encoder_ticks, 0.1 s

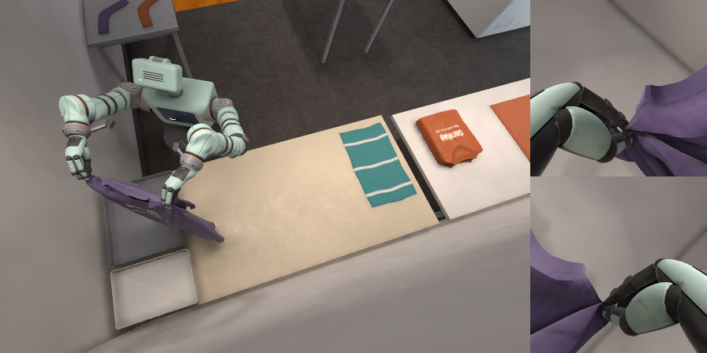R joints 128 37 -45 61 77 -85 61, 578 -9 733, 68 21 -70, 67 21 71, 0, tips 16 37 103, 19 49 106, 5 41 103. L joints 115 54 -25 58 82 -86 35, 615 251 733, 69 -16 -70, -69 16 -71, 0, tips 13 -36 102, 18 -49 105, 3 -48 105. Torso joints 251. Base. Camera 740 522 1430, -34 -3 -94, -17 98 3
3504,2469,1538,2741,2929,1081,2744,0,16,37,103,19,49,106,5,41,103,3355,2663,1759,2706,2985,1065,2449,0,13,-36,102,18,-49,105,3,-48,105,251,0,0,2048

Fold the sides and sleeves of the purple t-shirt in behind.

3504,2469,1538,2742,2929,1080,2744,0,18,65,85,15,23,93,4,35,99,3355,2663,1759,2707,2985,1065,2450,0,18,-63,86,16,-26,94,4,-38,100,251,0,0,2048
